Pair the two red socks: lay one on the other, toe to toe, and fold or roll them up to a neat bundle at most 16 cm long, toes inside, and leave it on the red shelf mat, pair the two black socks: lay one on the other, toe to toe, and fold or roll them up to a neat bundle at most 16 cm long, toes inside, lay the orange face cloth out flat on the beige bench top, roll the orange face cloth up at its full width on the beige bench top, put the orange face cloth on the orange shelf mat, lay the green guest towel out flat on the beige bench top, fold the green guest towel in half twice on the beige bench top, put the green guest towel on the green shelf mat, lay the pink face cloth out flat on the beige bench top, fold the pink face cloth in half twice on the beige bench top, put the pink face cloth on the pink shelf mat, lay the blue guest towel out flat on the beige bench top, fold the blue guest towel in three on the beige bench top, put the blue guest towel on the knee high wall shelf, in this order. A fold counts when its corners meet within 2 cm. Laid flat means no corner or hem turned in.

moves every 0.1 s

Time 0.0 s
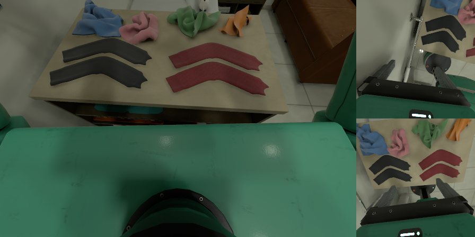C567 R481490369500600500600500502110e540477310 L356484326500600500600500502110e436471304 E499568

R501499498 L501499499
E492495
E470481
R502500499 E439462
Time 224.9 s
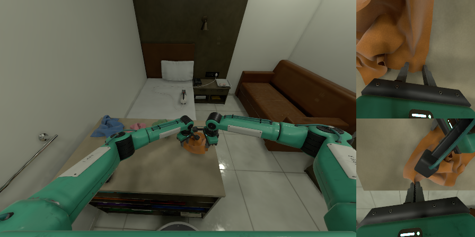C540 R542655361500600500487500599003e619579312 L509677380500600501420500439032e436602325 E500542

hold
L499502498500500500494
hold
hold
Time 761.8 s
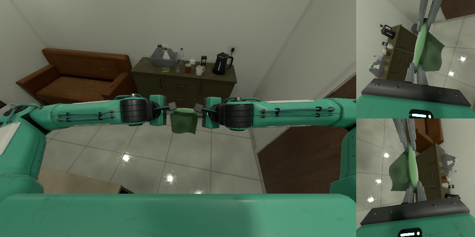C548 R517595345459563566503428570009e629560309 L491596347547563562497572430008e371576311 E500550

B501493431
B501493439
B501495448
R499499499500501500500 B501496458
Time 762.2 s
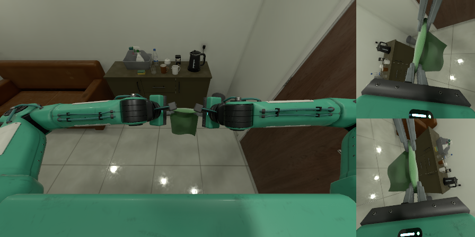C548 R517596345459563566503428570009e629560308 L491596347546563562497572430008e371576312 E500550

B501497470
B500498484
hold
R498499498 B500500499
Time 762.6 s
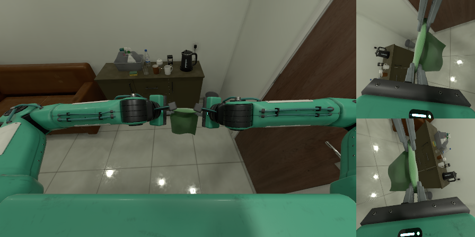C548 R517596345460563567503428570009e631560306 L491596347547563562497572430008e373576314 E500550

B500500498
B500500496
B500500494
B501499493
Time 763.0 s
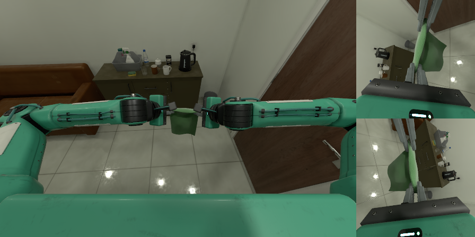C548 R517596345460563567503428570009e631560307 L491596347547563562497572430008e373576314 E500550

B501499492
B500499490
B500499488
B500499488
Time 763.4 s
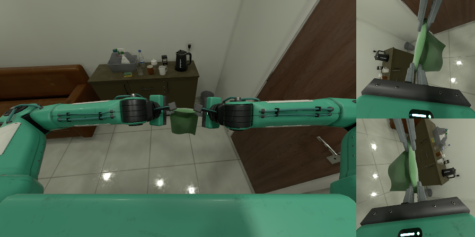C548 R517596345460563566503428570009e632560306 L491596347547563562497572430008e374576314 E500550

B500499487
B500498485
B501498484
B501498484
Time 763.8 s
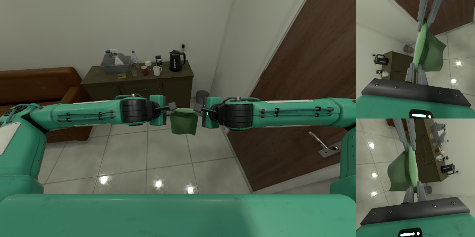C548 R517596345460563567503428570009e631560307 L491596348547563562497572430008e373576314 E500550

R500499499 B500499484
B500499483
B500498482
B500498482
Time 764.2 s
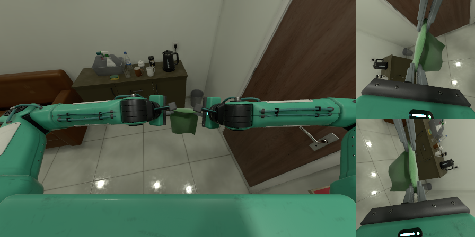C548 R517595345460563567503428570009e632560306 L491596347547563562497572430008e374576314 E500550

B500498483
B501498483
B501498482
B500499482
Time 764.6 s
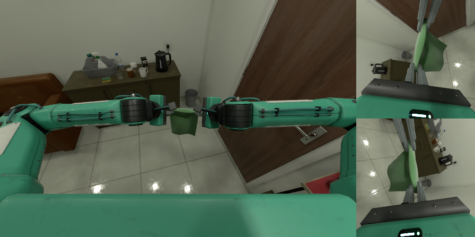C548 R517596345460563567503428570009e631560307 L491596347547563562497572430008e373576313 E500550

B500499483
B500498484
B500498485
B500499486
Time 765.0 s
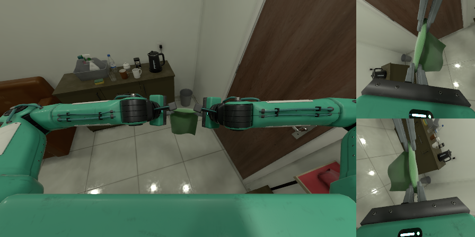C548 R517595345460563567503428570009e631560307 L491596347547563562497572430008e373576314 E500550

B501499487
B501499487
B500499488
B500499490
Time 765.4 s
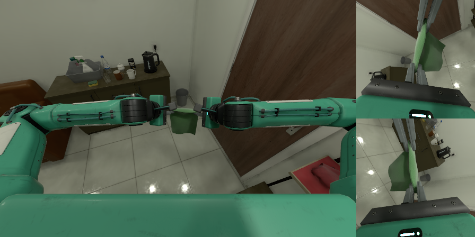C548 R517596345460563566503428570009e631560306 L491596347547563562497572430008e373576314 E500550

B500499492
B500499493
B500499494
B500499495
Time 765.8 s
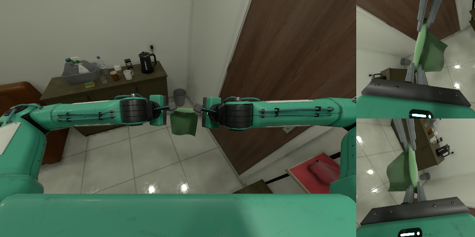C548 R517595345460563567503428570009e631560307 L491596347547563562497572430008e374576314 E500550

hold
hold
hold
hold
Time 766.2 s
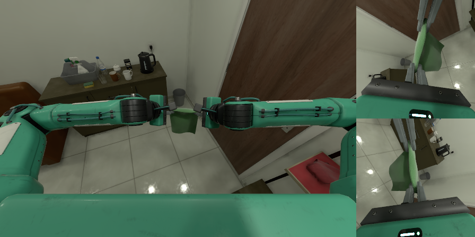C548 R517595345460563567503428570009e631560306 L491596347547563562497572430008e374576314 E500550

hold
hold
hold
hold
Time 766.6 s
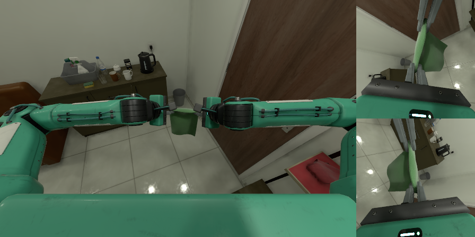C548 R517596345460563567503428570009e631560306 L491596347547563562497572430008e374576314 E500550

hold
hold
hold
hold
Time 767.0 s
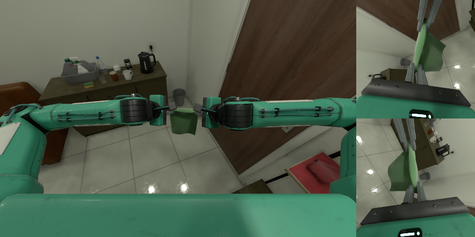C548 R517595345460563567503428570009e631560306 L491596347547563562497572430008e374576314 E500550

hold
hold
hold
hold
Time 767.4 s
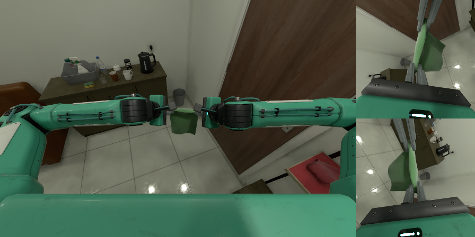C548 R517596345460563567503428570009e631560306 L491596347547563562497572430008e374576314 E500550

hold
hold
hold
hold
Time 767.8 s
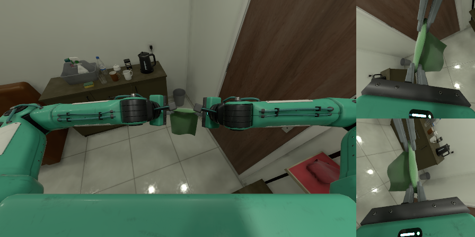C548 R517596345460563567503428570009e631560306 L491596347547563562497572430008e374576314 E500550

hold
hold
B496508500
B490521500
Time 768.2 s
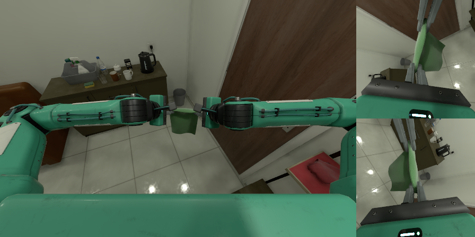C548 R516596345460563566504429570009e631560306 L490596347546563562497571430008e373576314 E500550

B485532500
B484535500
B487529500
B493516500
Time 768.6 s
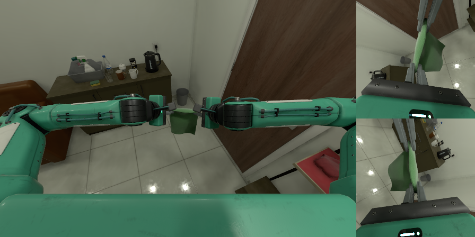C548 R518595346461563567503428569009e635560308 L492595348547562563498572431008e378576316 E500550

B498504495
B501498484
B501497470
B500498459
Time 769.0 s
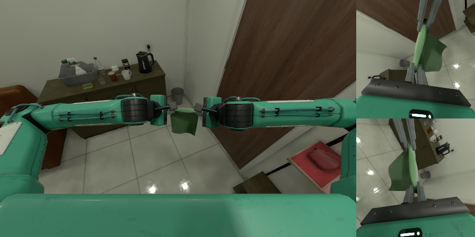C548 R517596346460563566504429570009e631560305 L491596348546563562497571430008e373576314 E500550

B499499448
B499499439
B500498431
B500497426
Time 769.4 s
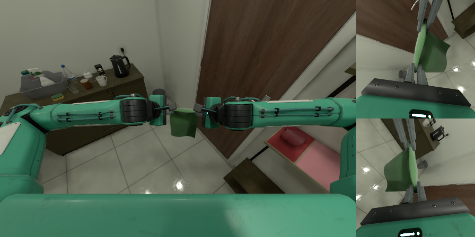C548 R517595346460563567503428570009e630560311 L491595348547562563497572430008e372576311 E500550

B500497424
B500497425
B500497429
B500497434
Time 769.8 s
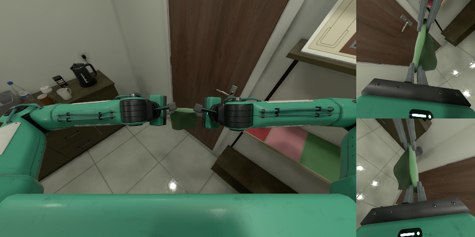C548 R517596345460563566503428570009e631560306 L491596347547563562497572430008e373576314 E500550

B500498442
B500498452
B500499463
B500499476
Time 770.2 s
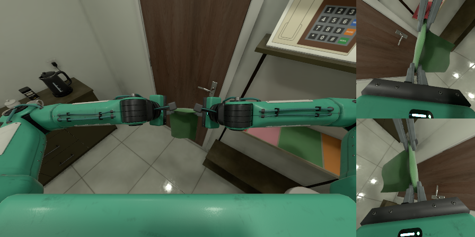C548 R517596345460563567503428570009e631560306 L491596347547563562497572430008e373576314 E500550

B500500489
B503499492
B508497484
B514494471
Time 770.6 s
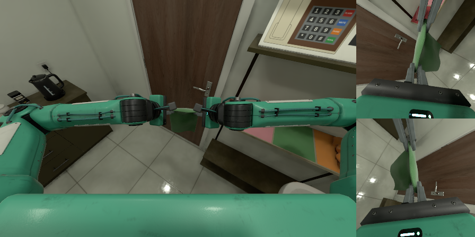C548 R517595346460563567503428570009e632560307 L491595348547562563497572431008e375576315 E500550

B520492459
B525489448
B529487439
B532486432
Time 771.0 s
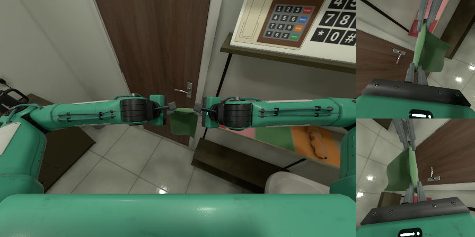C548 R517596346460563566503428570009e629560308 L491596348547563562497572430008e371576309 E500550

B535485427
B536484424
B536484424
B534484426
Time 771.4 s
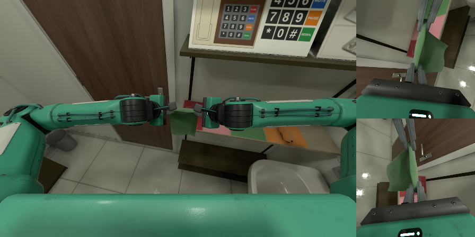C548 R517596345460563566503428570009e628560307 L491596347547563562497572430008e371576308 E500550

B533485430
B530487436
B526489445
B521491455
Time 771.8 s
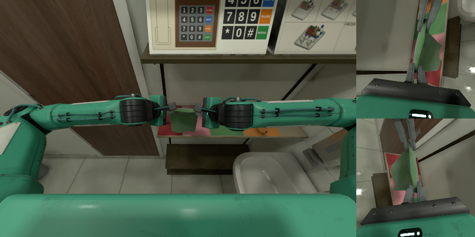C548 R517596345460563566503428570009e631560305 L491596347547563562497572430008e373576313 E500550

B516493467
B509496480
B503499492
hold
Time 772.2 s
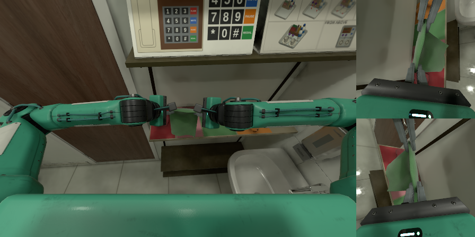C548 R517596345460563566503428570009e631560305 L491596347546563562497572430008e373576313 E500550

hold
hold
hold
hold
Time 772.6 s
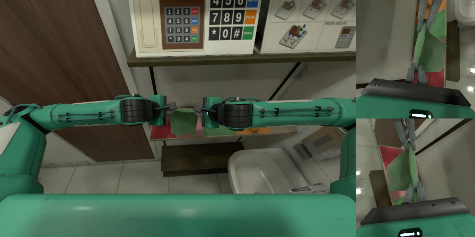C548 R517596345460563567503428570009e631560306 L491596348547563562497572430008e374576314 E500550

hold
hold
hold
hold
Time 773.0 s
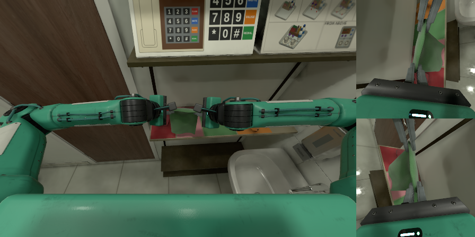C548 R517595345460563567503428570009e631560306 L491596347547563563497572430008e374576314 E500550

hold
hold
hold
hold
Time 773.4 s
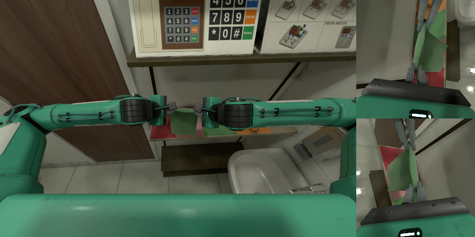C548 R517596345460563567503428570009e631560306 L491596347547563562497572430008e374576314 E500550

hold
hold
hold
hold
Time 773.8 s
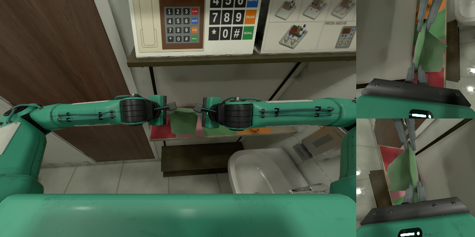C548 R517596345460563567503428570009e631560306 L491596347547563562497572430008e374576314 E500550

hold
hold
hold
hold
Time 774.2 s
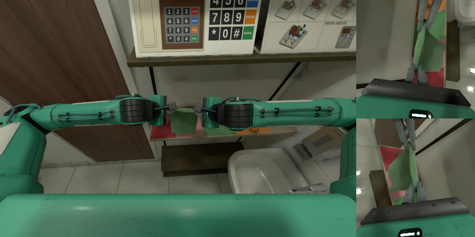C548 R517596345460563567503428570009e631560306 L491596347547563562497572430008e374576314 E500550

hold
hold
hold
hold
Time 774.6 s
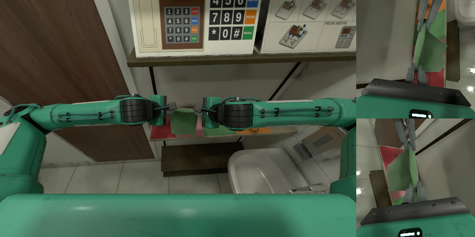C548 R517596345460563567503428570009e631560306 L491596347547563562497572430008e374576314 E500550

hold
hold
hold
R502499500 L502499500
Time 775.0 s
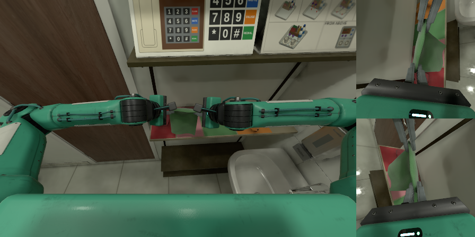C548 R517596345460563567503428570009e631560306 L491596348547563562497572430008e374576314 E500550

R511500507501500500500 L511500506501499501500
R521501515502499500500 L521501513502498501500
R527502519502498500500 L527501516502498501500
R528502519502499500500 L528501517502498501500
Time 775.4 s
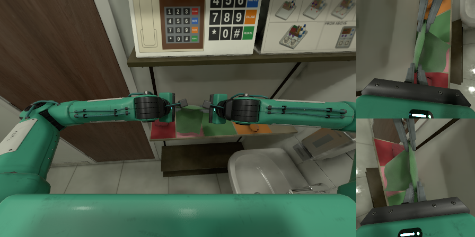C548 R526596352459562567501427568009e638559298 L500596354544562565498573432008e382577320 E500550

R527501518502499501500 L526501517503498501500
R525501518503499500500 L525501516503498500500
R524500518503498500500 L525501516503498500500
R525501518503498500500 L525501516503498501500
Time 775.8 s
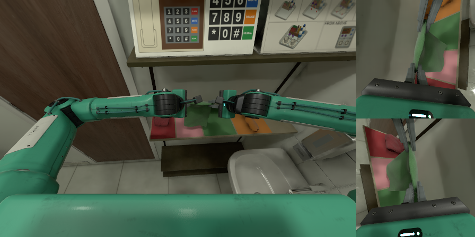C548 R537597361457560568500425566009e645559288 L511597362541560569500575434008e395579326 E500550

R526500519 L525501516503498501500
R526500519502499500500 L525501517502497500500e528499510
R525500519503498499500 L524501517502497500500
R524501518 L524501516503498501500
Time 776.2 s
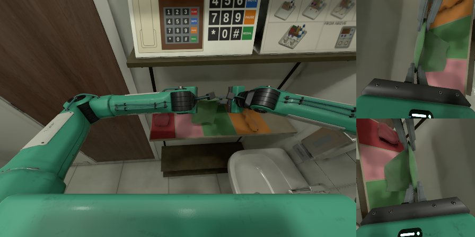C548 R548598369456558569498423564009e649558280 L523599369538558572502577436008e408579331 E500550

R523501519503499500500 L523501517503498501500
R523501521503499500500 L523501519503498500500
R522502522503499500500e500496499 L521502521503498500500
R520502524503500499500 L519503523503499500500
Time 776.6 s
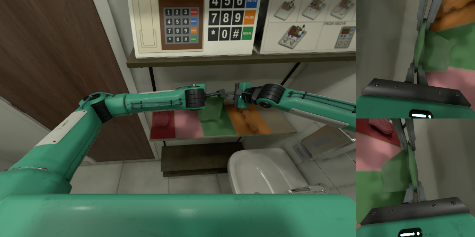C548 R557600378455556570497421561009e650557277 L532600377536556574503579439008e420580333 E500550

R518503525503501499500 L518504525503499501500
R516503526503502499500 L517504526503499501500
R517504526503502499500 L517503526503499500500
R517504526503501499500 L517503526503500500500
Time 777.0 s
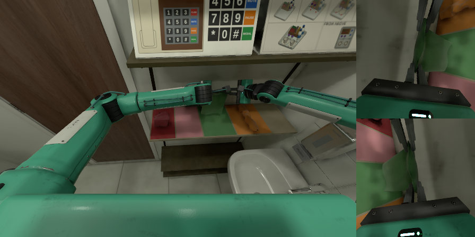C548 R567602391457554573497419558009e649557280 L541603390534554577503581442008e429580334 E500550

R518504525503501500500 L516503526503500501500
R516503523503501500500 L515502524503499501500e523496501
R509501514 L509500514e515497501
R503499504e497497505 Le506499500
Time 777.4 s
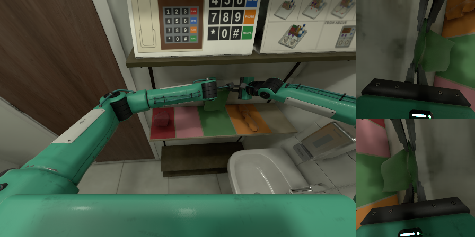C548 R572604399458552574497417556009e647557282 L546603399532553579503583444008e437578334 E500550

hold
L497498498
R498499498 L498500499501500500500
hold
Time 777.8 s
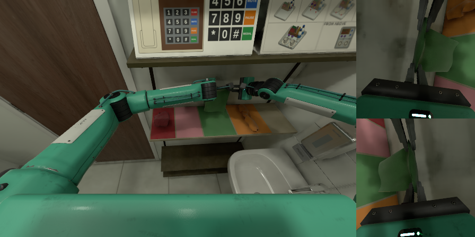C548 R572604399458552574497417556009e648556283 L547604399533552579503583444008e438579334 E500550

hold
R499498499
hold
R498498499501500499500
